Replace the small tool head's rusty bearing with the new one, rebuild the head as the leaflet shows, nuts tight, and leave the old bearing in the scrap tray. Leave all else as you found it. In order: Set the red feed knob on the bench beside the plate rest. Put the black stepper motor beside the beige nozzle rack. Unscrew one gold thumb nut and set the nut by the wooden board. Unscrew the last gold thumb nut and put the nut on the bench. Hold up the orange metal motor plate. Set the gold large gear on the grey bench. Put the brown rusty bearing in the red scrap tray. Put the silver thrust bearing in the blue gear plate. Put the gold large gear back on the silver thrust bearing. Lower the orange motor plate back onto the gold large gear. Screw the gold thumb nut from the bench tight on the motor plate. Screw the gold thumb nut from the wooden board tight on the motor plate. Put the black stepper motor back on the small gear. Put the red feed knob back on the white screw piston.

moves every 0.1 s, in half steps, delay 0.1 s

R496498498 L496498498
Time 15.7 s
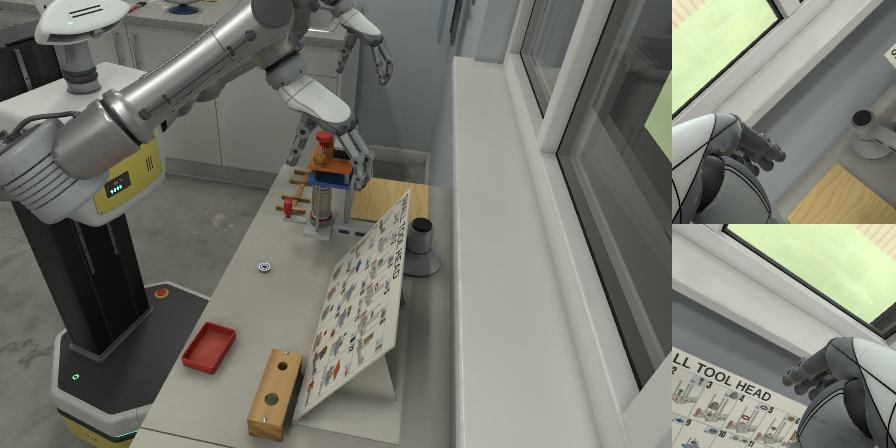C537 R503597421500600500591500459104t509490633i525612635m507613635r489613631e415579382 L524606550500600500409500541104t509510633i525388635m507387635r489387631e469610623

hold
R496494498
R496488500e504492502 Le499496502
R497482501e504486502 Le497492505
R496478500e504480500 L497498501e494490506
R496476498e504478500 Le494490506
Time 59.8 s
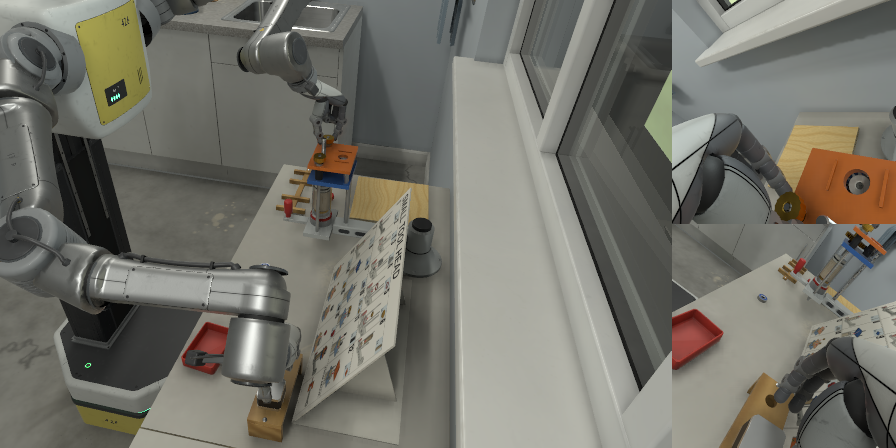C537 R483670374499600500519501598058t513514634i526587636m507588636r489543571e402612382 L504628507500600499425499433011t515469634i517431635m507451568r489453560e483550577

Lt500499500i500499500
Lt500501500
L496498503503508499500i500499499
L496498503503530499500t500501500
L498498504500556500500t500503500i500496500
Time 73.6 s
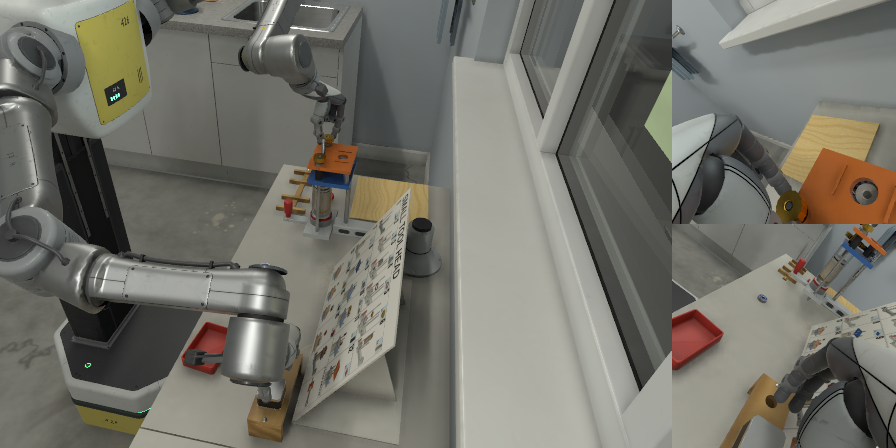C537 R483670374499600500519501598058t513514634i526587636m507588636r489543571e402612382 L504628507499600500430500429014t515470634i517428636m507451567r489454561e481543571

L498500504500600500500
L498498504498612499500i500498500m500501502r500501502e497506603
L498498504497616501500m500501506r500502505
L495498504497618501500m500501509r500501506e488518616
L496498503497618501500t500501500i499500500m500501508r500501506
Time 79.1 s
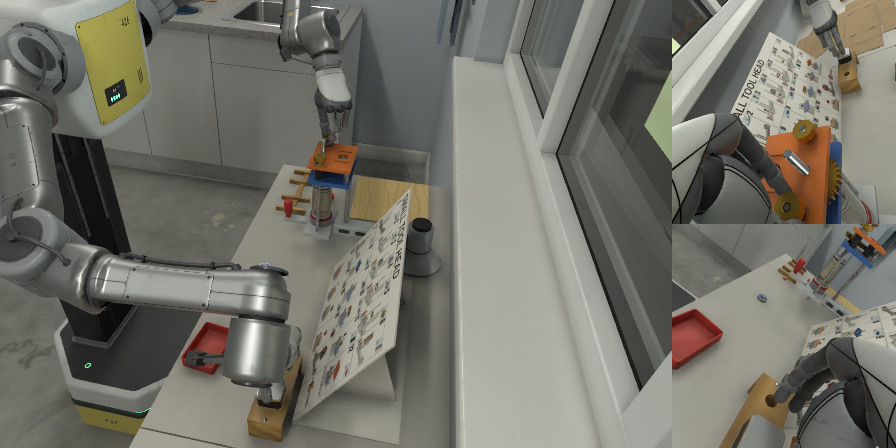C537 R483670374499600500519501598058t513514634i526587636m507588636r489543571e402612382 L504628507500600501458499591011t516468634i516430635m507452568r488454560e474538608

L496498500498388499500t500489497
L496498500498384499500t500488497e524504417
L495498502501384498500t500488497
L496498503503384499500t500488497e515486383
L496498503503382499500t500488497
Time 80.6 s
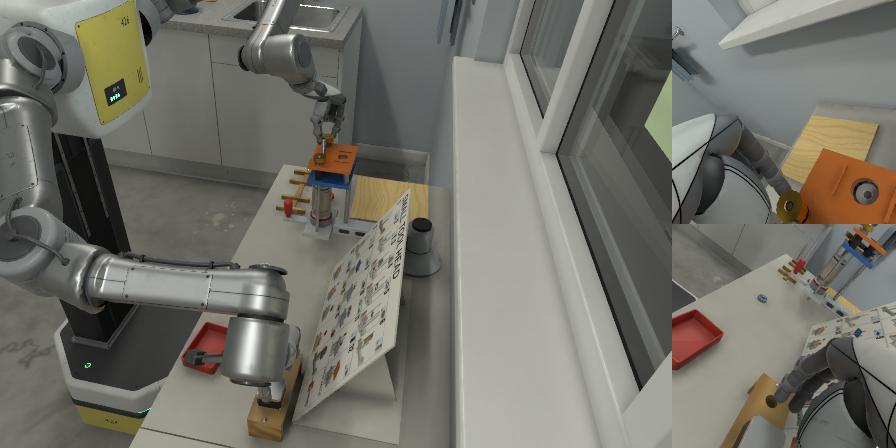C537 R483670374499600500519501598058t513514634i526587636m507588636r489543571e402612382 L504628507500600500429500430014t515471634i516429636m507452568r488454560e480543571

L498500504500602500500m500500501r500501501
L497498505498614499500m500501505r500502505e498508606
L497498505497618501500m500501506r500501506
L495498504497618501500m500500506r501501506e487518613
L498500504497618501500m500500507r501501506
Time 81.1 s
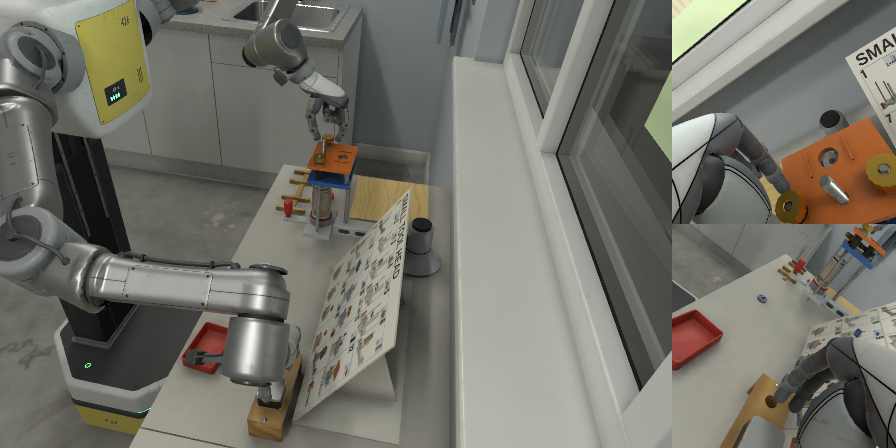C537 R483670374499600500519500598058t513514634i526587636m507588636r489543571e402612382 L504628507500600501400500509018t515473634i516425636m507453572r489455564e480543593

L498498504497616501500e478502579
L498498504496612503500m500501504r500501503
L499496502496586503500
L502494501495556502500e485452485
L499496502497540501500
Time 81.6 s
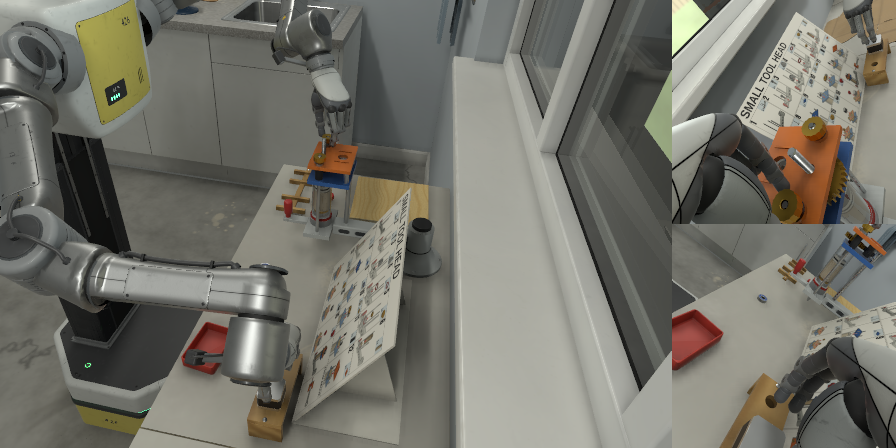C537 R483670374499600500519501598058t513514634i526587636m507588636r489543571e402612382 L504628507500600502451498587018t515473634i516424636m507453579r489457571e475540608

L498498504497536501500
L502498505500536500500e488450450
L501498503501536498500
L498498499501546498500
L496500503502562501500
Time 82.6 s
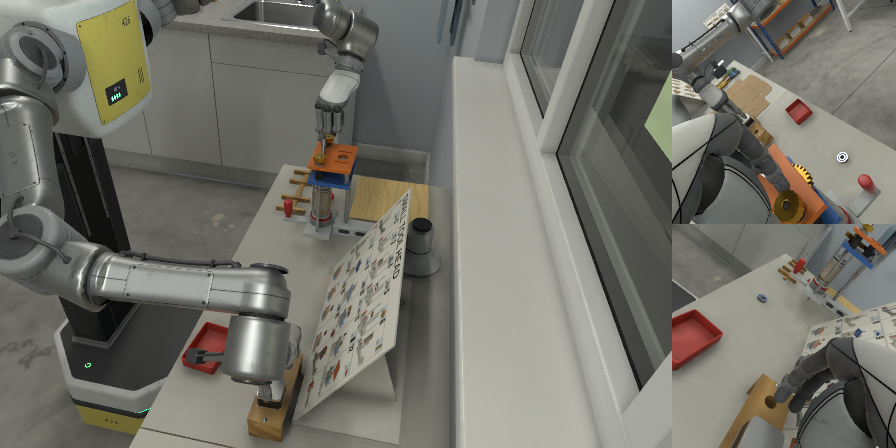C537 R483670374499600499519501598058t513514634i526587636m507588636r489543571e402612382 L504628507501600500551499586018t515473634i516424636m507454580r489457571e482557603

L498498504502608501500e520534390
L498500504502592501500
L497498505504562500500
L497498505504528500500
hold
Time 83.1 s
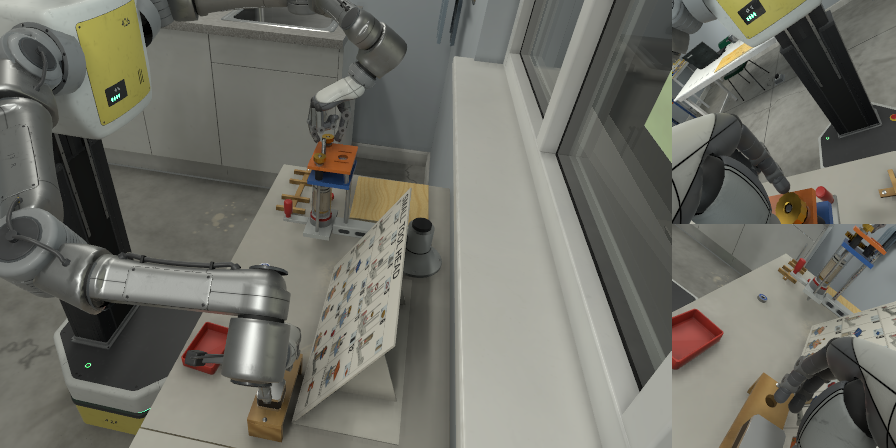C537 R483670374499600500519501598058t513514634i526587636m507588636r489543571e402612382 L504628507499600498598501518018t515473634i516424636m507454580r489457571e486566582

Li500501500
L498500504501500498500t501497500i500505500
Lt501496500i500506500
L499498502t501496500i500506499
Lt500501500i500506500
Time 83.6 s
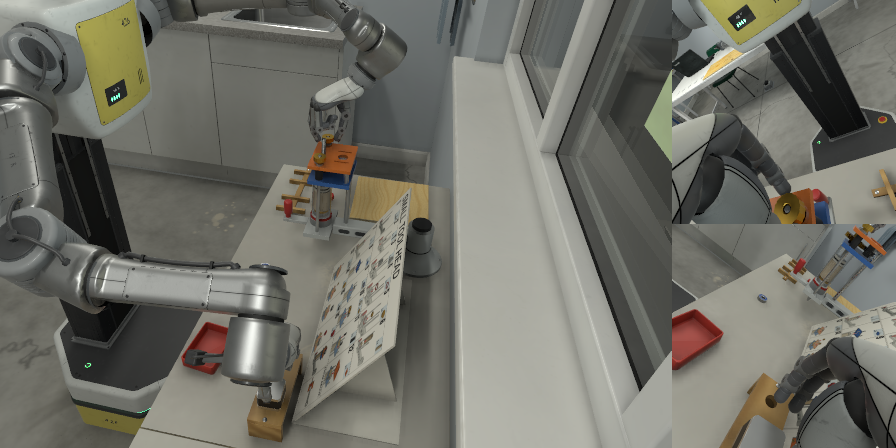C537 R483670374499600500519501598058t513514634i526587636m507588636r489543571e402612382 L504628507500600499599500515014t515471634i517428636m507454580r489457571e486566581

L498498504t499500500i500502500
Lt501494499i501507498
Lt501488497i502512496m500500497r500500497
Lt501486496i502514495
L498498504500486500500t501487497m500500496r500500497
L498498504500464500500t501487497i502515496m500500497r500500497
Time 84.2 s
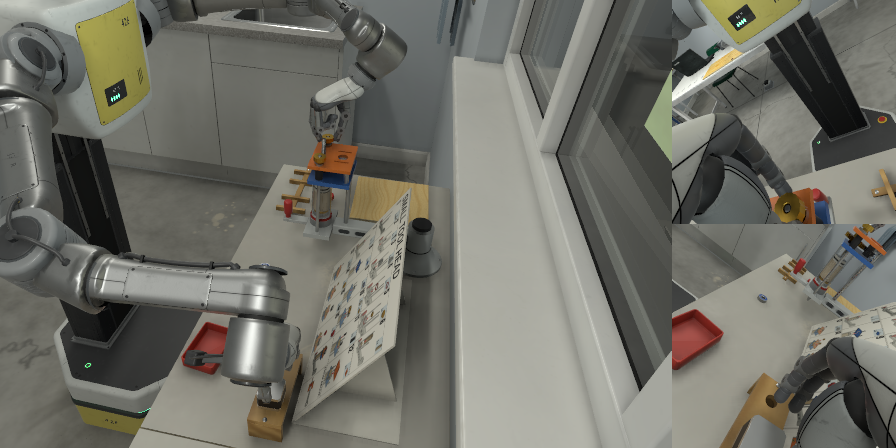C537 R483670374499600500519501598058t513514634i526587636m507588636r489543571e402612382 L504628507500600500599500515011t515469634i517431635m507453577r489457569e486566581

L498498504500434500500t501487497m500500497r500500497e496490554
L498498504500404500500t501487497m500500497r500500497e488474582
L500498504498388499500t501487497m500500497r500499497
L499498506498382499500t501487496m500500497r500499497e472452596
L499498506496390498500t501487496m500500497e469432572
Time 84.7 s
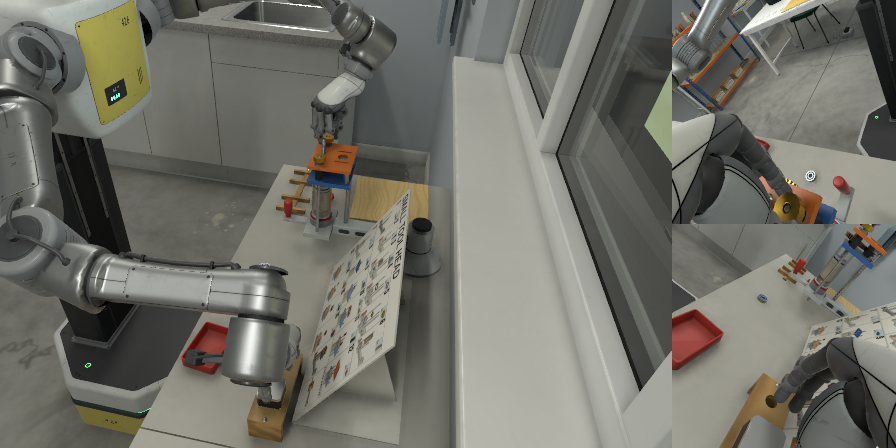C537 R483670374499600500519500598058t513514634i526587636m507588636r489543571e402612382 L504628507500600501570499571010t515469634i517431636m507453573r489457564e484561597

L498500504496404498500t500488496m500500497r500499498
L498498504496414498500t500488497m500499498e467404507
L498498504496426498500t500487497r500499499
L499498506498440499500t500487497m499499499r500498499e472414472
L497498505498450499500t500487497e486460488
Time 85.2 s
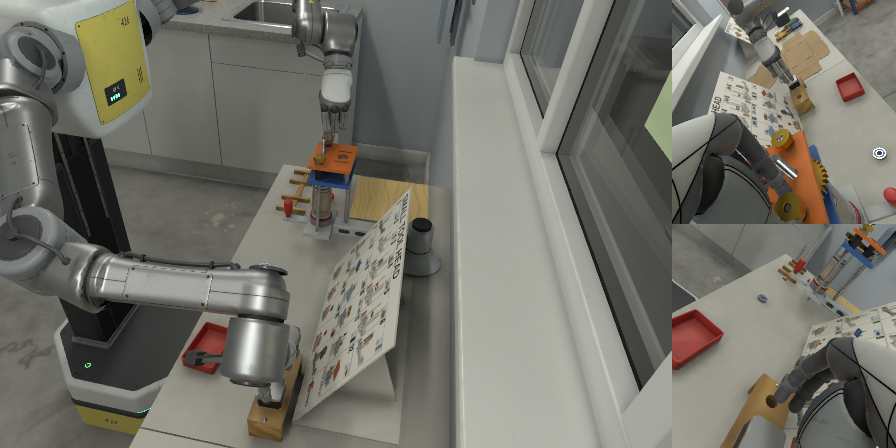C537 R483670374499600500519500598058t513514634i526587636m507588636r489543571e402612382 L504628507500600501493499600011t515469634i517432636m507452569r489455561e475538605

L494500506498452499500t500487496m500499499
L494500506498448499500t500487496i502515495
L494502506500426500500t500487497i502515495
L495500504500404500500t500489497e522552493
L496498503499388497500t500489497
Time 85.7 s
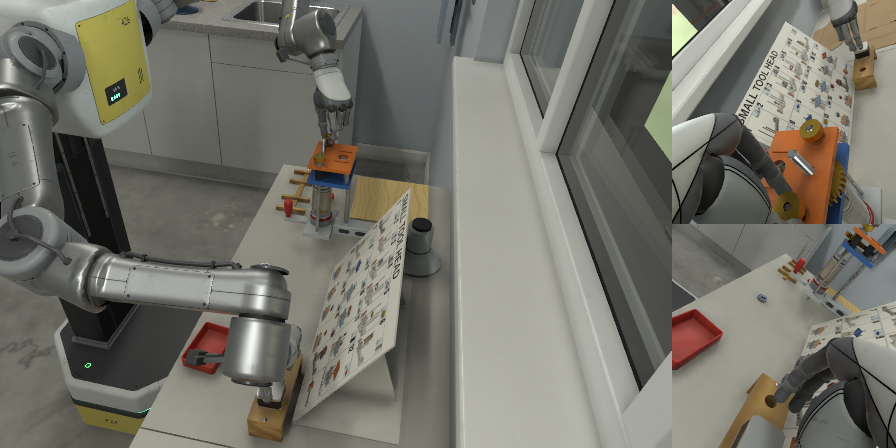C537 R483670374499600500519501598058t513514634i526587636m507588636r489543571e402612382 L504628507499600501446499584011t516468634i516430636m507451568r489453560e475540609

L497498501499384497500t500490497e523506422
L496498503499382497500t500489497
L496498503501382498500t500489497e515486381
L496498503503384499500t500488497
L495498502503386499500t500488497e504492382
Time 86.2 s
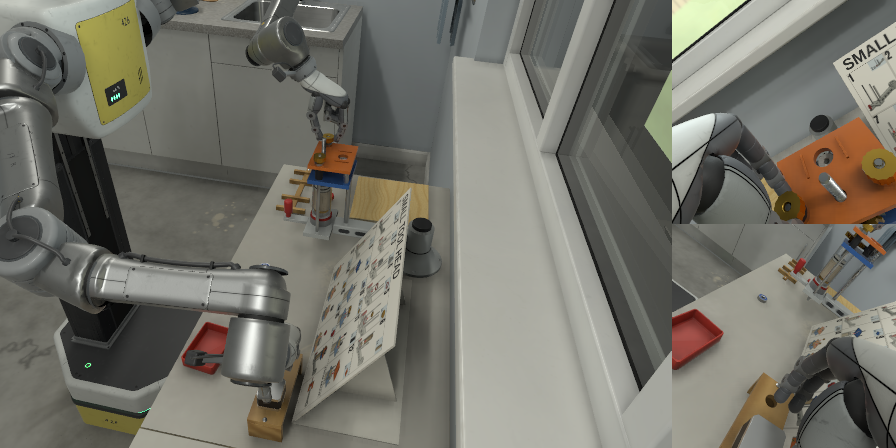C537 R483670374499600500519501598058t513514634i526587636m507588636r489543571e402612382 L505628507499600499400499497011t515469634i516431635m507451568r489453560e480543591

L495498502503396499500t500488497
L495498502504414500500t500490498i502512497
L494498503504446500500t500496499i501505499
L495498504t500500499i500499500
Lt500501500
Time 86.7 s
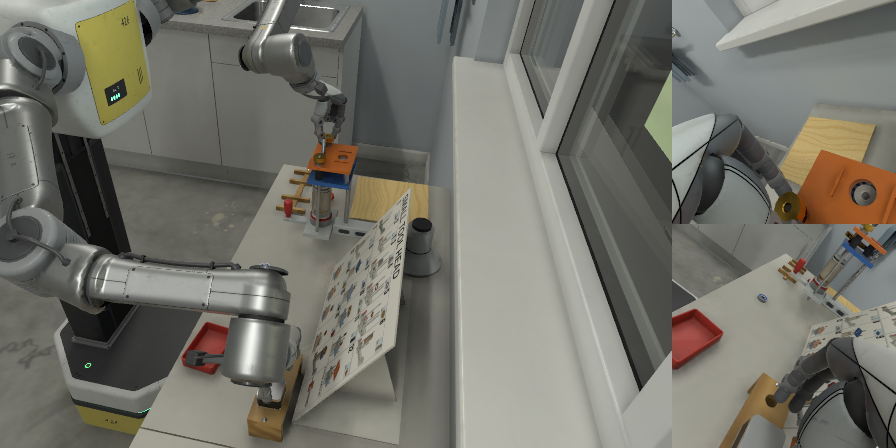C537 R483670374499600500519501598058t513514634i526587636m507588636r489543571e402612382 L504628507500600500433500426012t515469634i517431636m507451568r489453560e480542570

Li499499500
Lt500501500i500499500
Lt500502500i500497500
Lt499504500i500496500
Lt500502500m500501503r500501502
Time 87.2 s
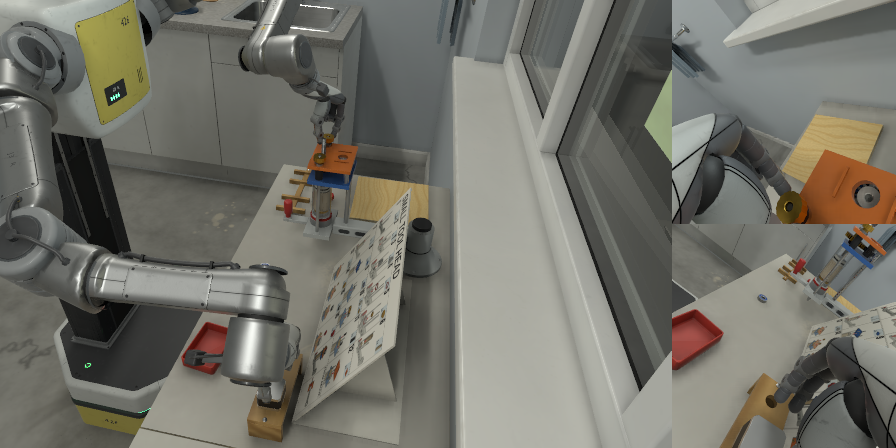C537 R483670374499600500519501598058t513514634i526587636m507588636r489543571e402612382 L504628507500600500434500425016t515472634i516428636m507451568r489453560e480542569

L496498503500502500500m500502507r500501505
L496498503500522500500m500502508r500501506
L499498502500546500500m499501507r500501506
L500498504497576501500m499500505r500501505e500496559
L498498504497600501500r500502504
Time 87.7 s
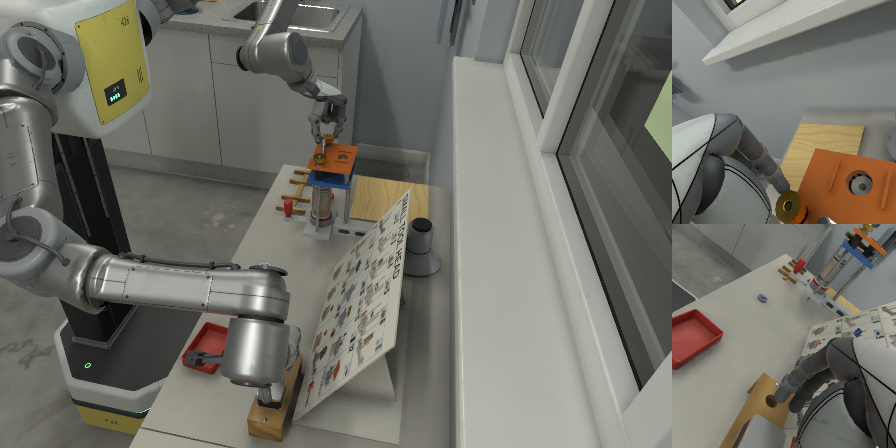C537 R483670374499600500519500598058t513514634i526587636m507588636r489543571e402612382 L504628507500600501419500442018t515474634i516425636m507454577r489455567e480542572

L497498505498614499500m500499502r500501503
L497498505498616499500m500499502e495514613
L498498504497618501500r500500501
L496498503497618501500e482514602
L498500504497616501500
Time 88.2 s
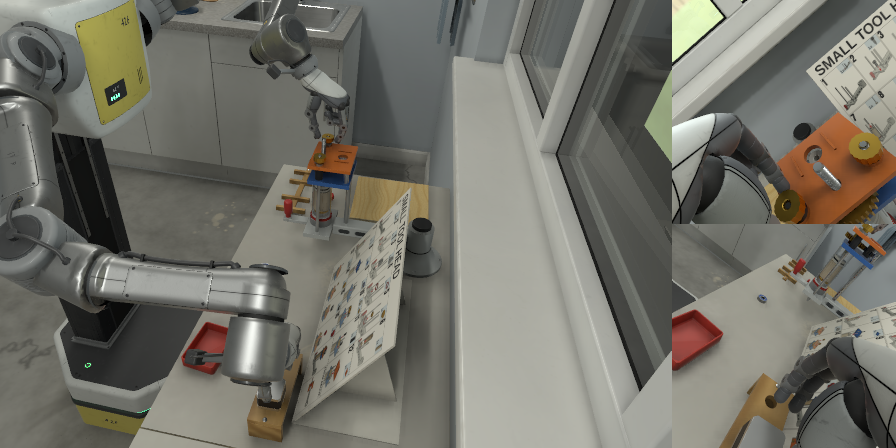C537 R483670374499600500519501598058t513514634i526587636m507588636r489543571e402612382 L504628507500600502407499538019t515474634i516425636m507453580r489456571e479543597

L498498504497614501500
L501496503496588503500e483466516
L501494503495558502500e483448484
L499496502497540501500
L498498504499536502500
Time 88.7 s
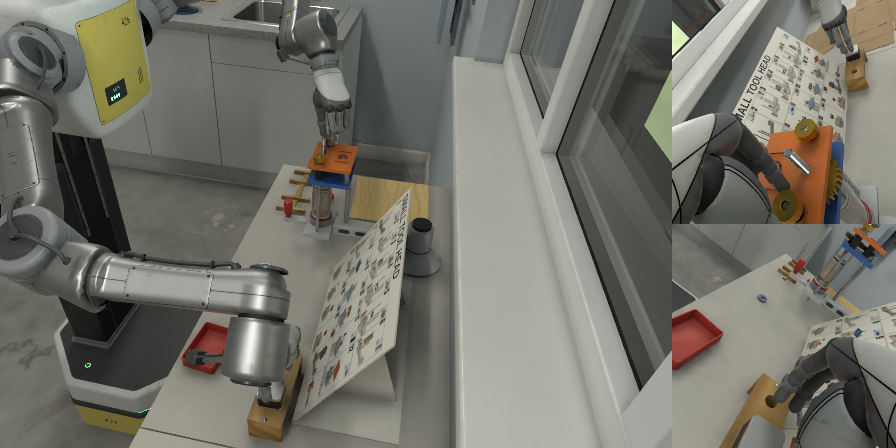C537 R483670374499600500519501598058t513514634i526587636m507588636r489543571e402612382 L504628507500600501461499592019t515474634i516425636m507453580r489456571e474537607

L503496504500534500500e487446448
L502496501498534499500
L499500502500540500500
L496500503502556501500
L496500507502570501500
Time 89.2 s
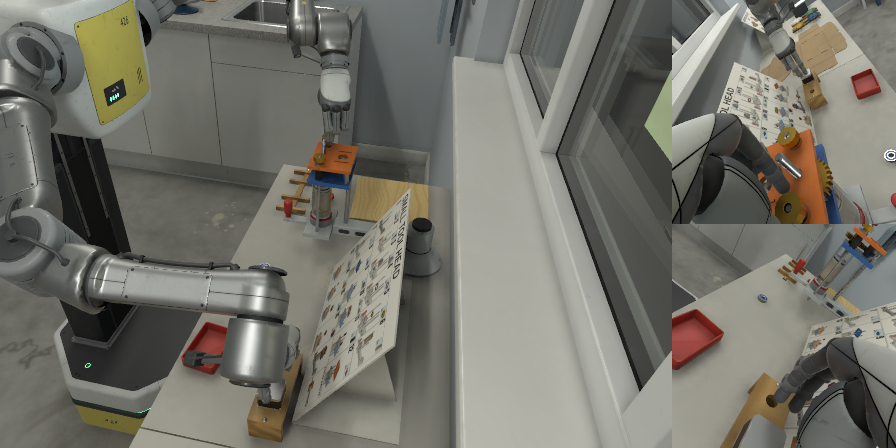C537 R482670374499600500519500598058t513514634i526587636m507588636r489543571e402612382 L504628507501600500494500600018t515474634i516425636m507453580r489456571e473532602

L495498504499582502500
L495498502499598502500
L496498500502612501500e538586425
L497498501502618501500
L499498502502612501500e523542388
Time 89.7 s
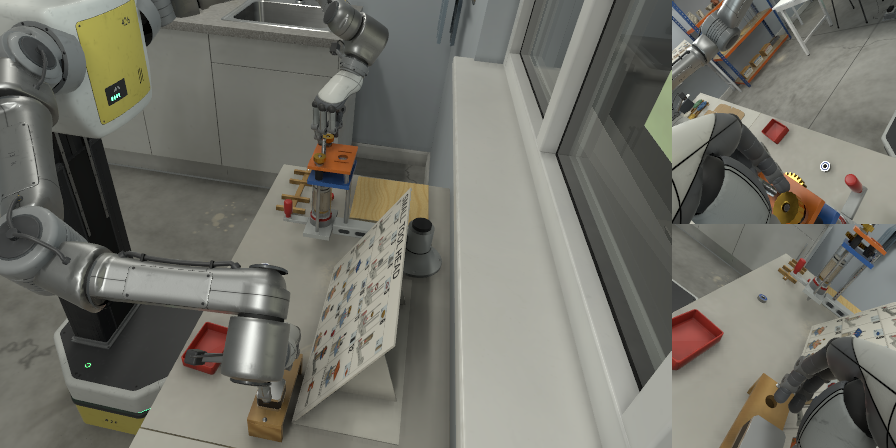C537 R483670374499600499519501598058t513514634i526587636m507588636r489543571e402612382 L504627507501600499571500571018t515474634i516425636m507453580r489456571e483559600

L498500504504598502500
L498500504504572500500
L497498505504538500500
hold
hold
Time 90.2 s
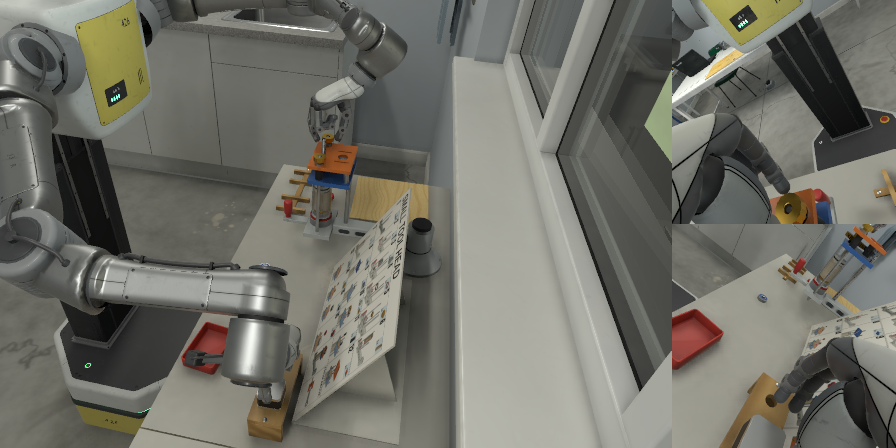C537 R483670374499600500519501598058t513514634i526587636m507588636r489543571e402612382 L504627507500600499599501515018t515474634i516425636m507453580r489456571e486566581

Lt500498501i500504500
Lt501496501i500506500
Lt501496500i500506499
Lt501494500i500507500
Lt500499500i500504500
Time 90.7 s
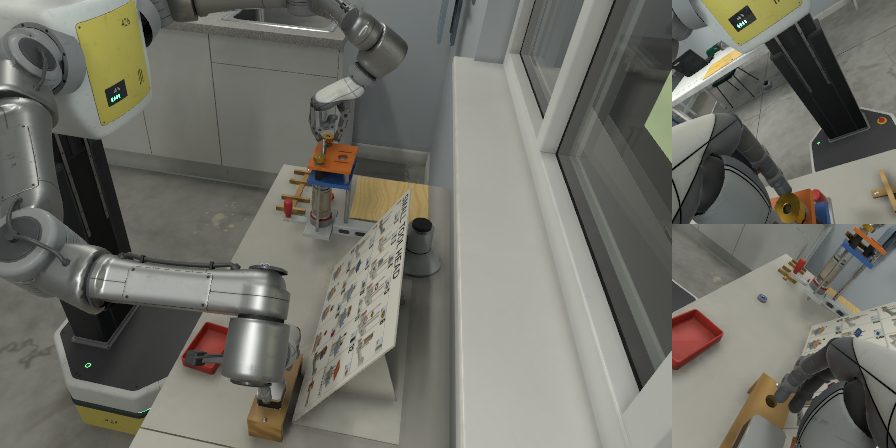C537 R483670374499600500519501598058t513514634i526587636m507588636r489543571e402612382 L504627507500600500599500515013t515471635i516430636m507453580r489456571e486566581

Lt501494499i501505499r500500499
Lt501489496i502510496m500500497r500500497
Lt501484495i502514495
L499498502500492500500t501485496m500500496r500500497
L498498504498470499500t501485496i502514496m500500497r500500497e500496521
L498498504498442499500t501486496m500500497r500500497
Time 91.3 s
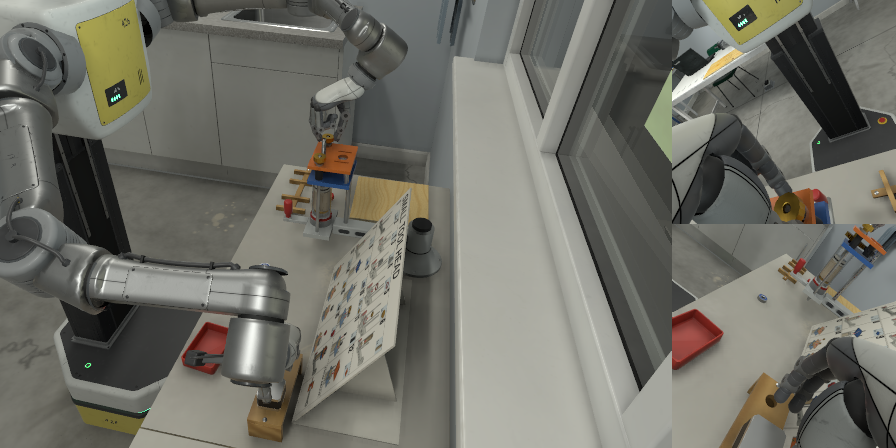C537 R483670374499600500519500598058t513514634i526587636m507588636r489543571e402612382 L504628507500600500599500517011t515469634i517431635m507453577r489456568e486566581

L498498504498412499500t501486496m500500497r500500497e491480577
L498498504498392499500t501486496m500500497r500499497
L497498505498384499500t501486497m500500497r500499497e475454593
L497498505498388499500t501486497m500500497r500499497
L500498504498398499500t501486496m500500497e467422548
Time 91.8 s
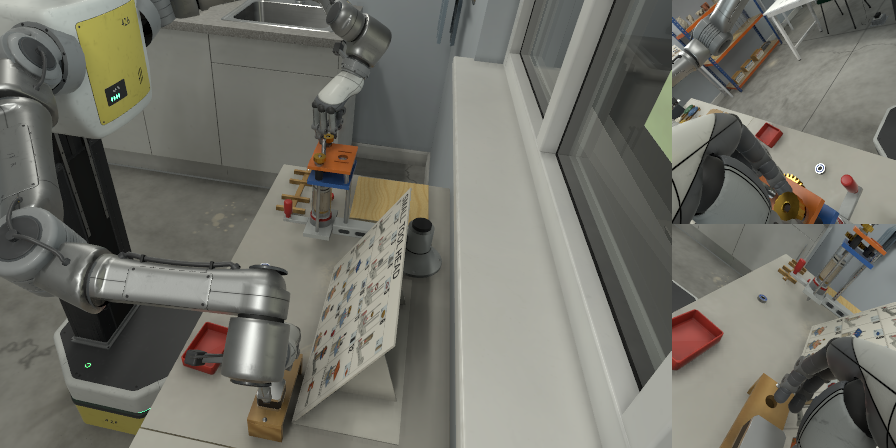C537 R483670374499600500519500598058t513514634i526587636m507588636r489543571e402612382 L504628507500600501559499581010t515469634i517431635m507452572r489455563e483559601

L500500504496406498500t501487496m500500497r500499498
L498498504496422498500t501487496m500499498
L498498504496438498500t501487496m500499498r499498499
L497498505498448499500t501487496
L495498504498452499500t501486496
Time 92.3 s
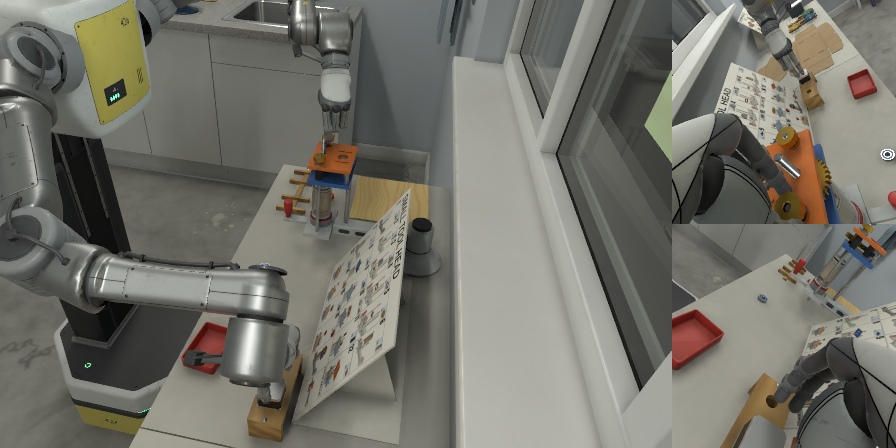C537 R482670374499600500519500598058t513514634i526587636m507588636r489543571e402612382 L504628507500600501486499599011t515468634i517431635m507452568r489454560e474535604

L495500504498452499500t501487496
L494500506500432500500t501487496i502515495
L497500505500406500500t501487497
L496498503499390497500t501489497e525536466
L497498501499384497500t501489497
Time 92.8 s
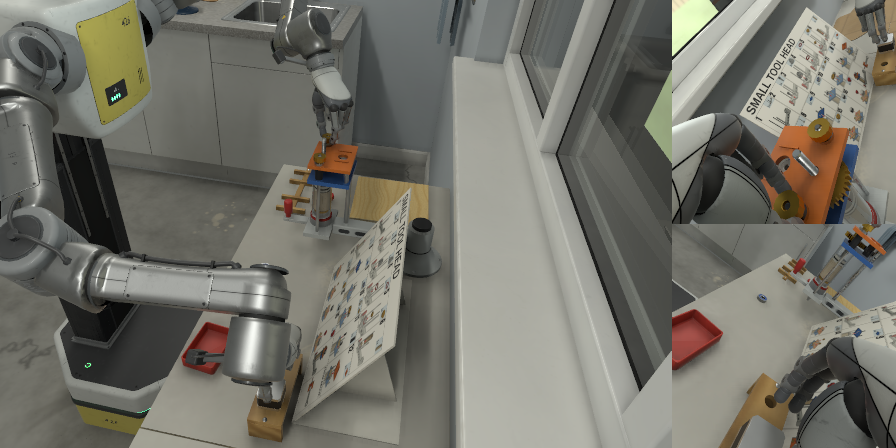C537 R483670374499600500519501598058t513514634i526587636m507588636r489543571e402612382 L504628507499600501434498575010t516467634i517430636m507451567r488453560e476542608

L497498501499382497500t501488497e521494400
L496498503501384498500t501488497
L496498503504384497500t501488497e510486379
L496498503504384500500t501487497
L496498503504394500500t501487497
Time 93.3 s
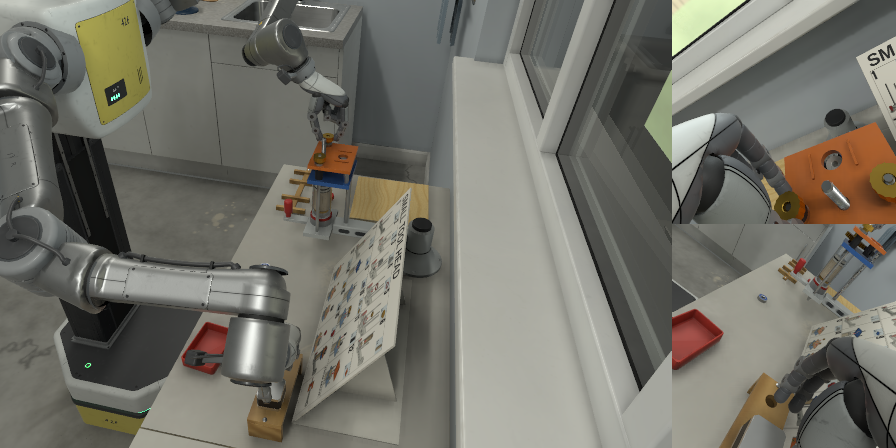C537 R483670374499600500519501598058t513514634i526587636m507588636r489543571e402612382 L505627507499600499402499481011t515468634i517431635m507451567r488453560e480541586

L496496503503410499500t501487497e499504413
L495496502503442499500t501486496
L495498502503474499500t501486496
Lt501486496
L495498504t501487497
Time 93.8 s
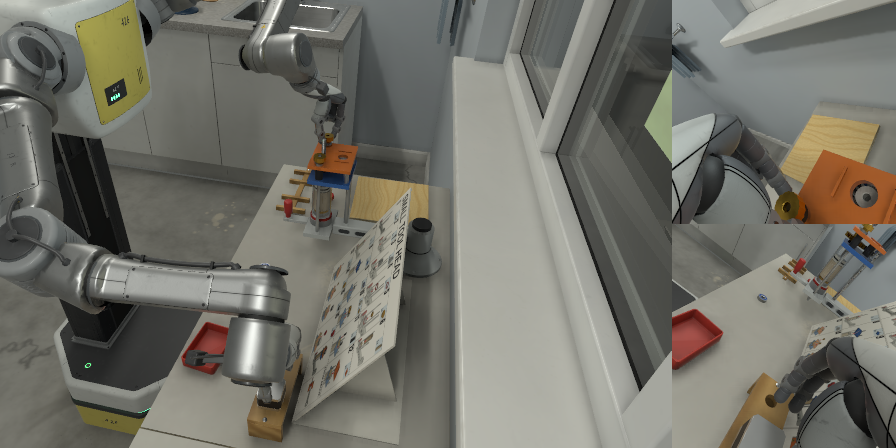C537 R483670374499600500519501598058t513514634i526587636m507588636r489543571e402612382 L504627507500600499433499425011t515468634i517431635m507451567r488453560e480541570

Lt501487497
Lt501487497
L496496503t501486496
L496492503t501486496
L496492503t501486496
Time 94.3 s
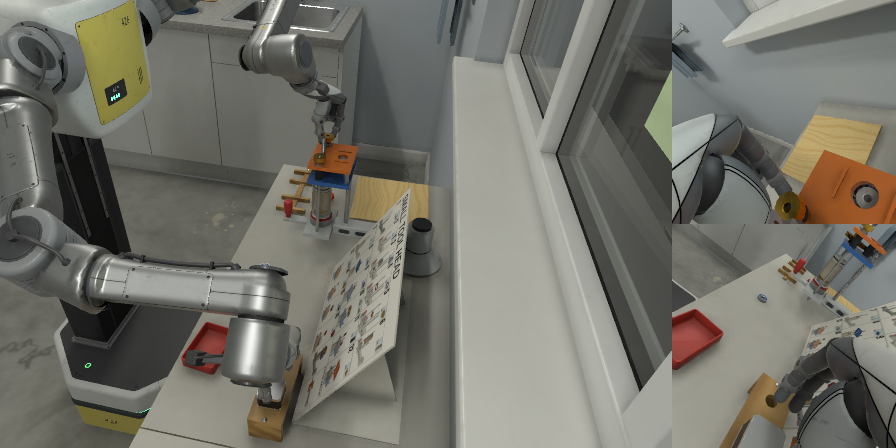C537 R483670374499600500519501598058t513514634i526587636m507588636r489543571e402612382 L504627507500600500434500425011t515469634i517431635m507451567r488453560e480541569

L496492503t501486496
L496490503t501487496
L496488503t501487496
L498486504t501486496
L498486504t501486497
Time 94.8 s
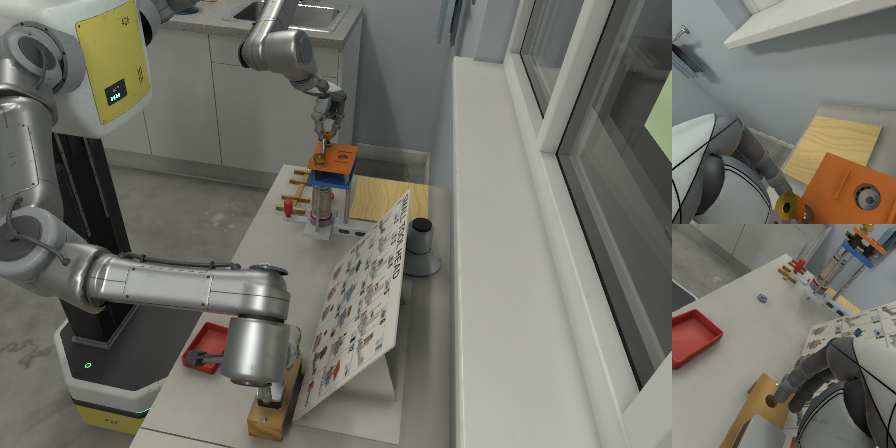C537 R483670374499600500519501598058t513514634i526587636m507588636r489543571e402612382 L504625507500600500434500425011t515469634i517431635m507451567r488453560e480540570

L498486504t501486497
L499486502t501486496
L499486502t501486496
L498490504t501486496
Lt501486496
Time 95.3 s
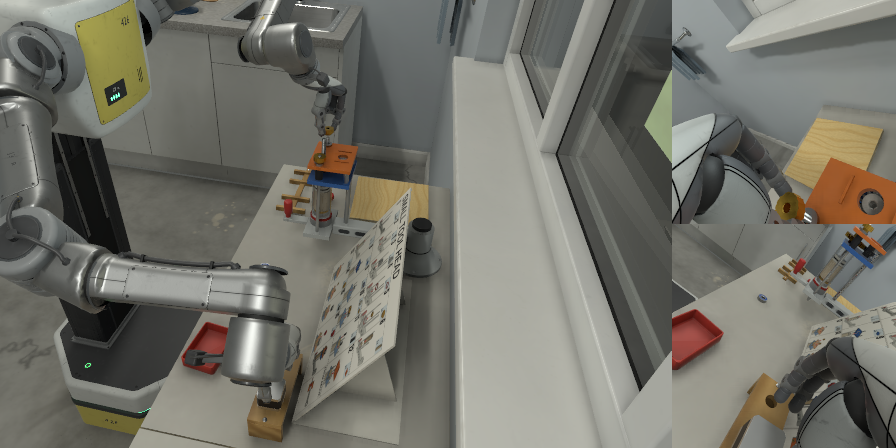C537 R483670374499600500519501598058t513514634i526587636m507588636r489543571e402612382 L504622507500600500433500425011t515469634i517431635m507451567r488453560e479539570

Lt501486496
Lt501486496
Lt501486496
Rt500499500i499502500m500498499 Lt501486496
Rt499493501i497509501m499483492 Lt501486496
Rt497484501i494518501m499465472 Lt501486496
Rt497480499i494521499m499467458 Lt501486496
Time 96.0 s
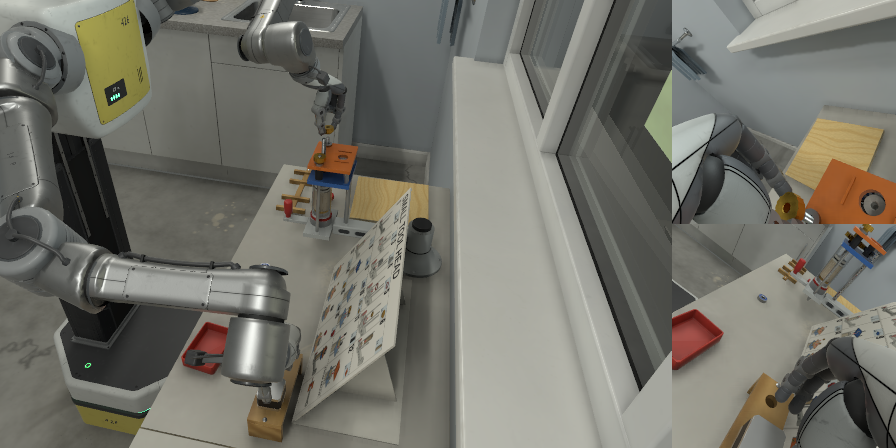C537 R483670374499600500519501598059t512512635i525591636m506582633r489543571e402612382 L504622507500600500434500425011t515469634i517431635m507451567r488453560e479538570

Rt498484497i494514497m503480458 Lt501486496
Rt499492498i496506498m502494474 Lt501486496
Rm500498489 Lt501486496
Rt500499500m500499496 Lt501486496
Rt500503500 Lt501486496
